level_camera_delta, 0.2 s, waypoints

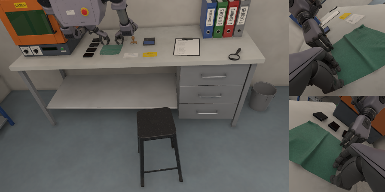R -315 871 1747, 0 100 -1, -99 0 17, 19, tips 15 30 124, 22 64 125, 5 64 125, -11 40 66, -27 37 60. L -465 872 1761, 0 100 0, -100 0 3, 20, tips 15 -30 124, 22 -65 125, 5 -65 125, -11 -40 66, -27 -37 60. Base. Camera 1773, -6 67 74, 100 9 0

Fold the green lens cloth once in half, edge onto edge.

R500508500500500500501t500500500i500500500m500500500r500500501l500500500 L500508500500500500499t500500500i500501500m500501500r500500500l500500500 B500500500
